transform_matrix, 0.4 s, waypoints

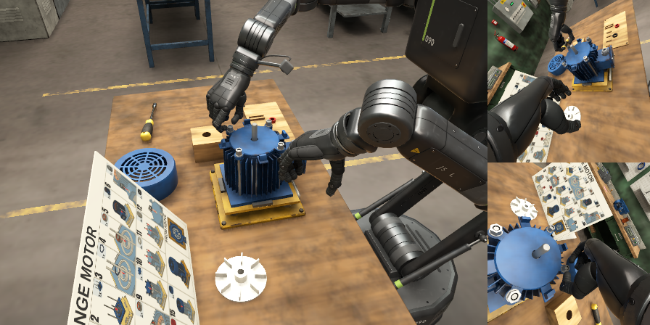R 612 8 192, 8 -9 -99, 76 65 0, 11, tips 18 29 107, 17 65 108, 6 44 74, -9 40 66, -21 39 60. L 497 288 243, 0 0 -100, -57 82 0, 59, tips 15 -10 125, 21 -84 126, 4 -84 125, -13 -85 122, -28 -87 109. Base. Camera 720 756 702, -15 -76 -64, -98 20 -1
right matrix: -0.646 0.759 0.079 0.612 0.754 0.651 -0.091 0.008 -0.120 0.001 -0.993 0.192; gripper: 0.011; thumb: 0.018 0.029 0.107; index: 0.017 0.065 0.108; middle: 0.006 0.044 0.074; ring: -0.009 0.040 0.066; little: -0.021 0.039 0.060
left matrix: -0.821 -0.571 0.000 0.497 -0.571 0.821 -0.003 0.288 0.001 -0.002 -1.000 0.243; gripper: 0.059; thumb: 0.015 -0.010 0.125; index: 0.021 -0.084 0.126; middle: 0.004 -0.084 0.125; ring: -0.013 -0.085 0.122; little: -0.028 -0.087 0.109
base: 0.000 0.000 0.000

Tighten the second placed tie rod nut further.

right matrix: -0.723 0.685 0.091 0.612 0.680 0.728 -0.084 0.006 -0.124 0.001 -0.992 0.183; gripper: 0.010; thumb: 0.017 0.029 0.107
left gripper: 0.060; thumb: 0.015 -0.009 0.125
